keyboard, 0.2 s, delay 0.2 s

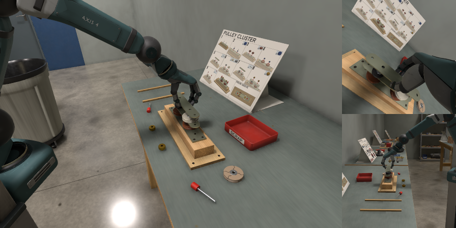R 25 372 700, 0 100 2, 95 0 32, 28, tips 16 25 124, 21 68 125, 3 68 125. Base. Camera 505, -3 51 86, 100 7 0

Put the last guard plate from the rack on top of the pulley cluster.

> a1 f3 w1 x15
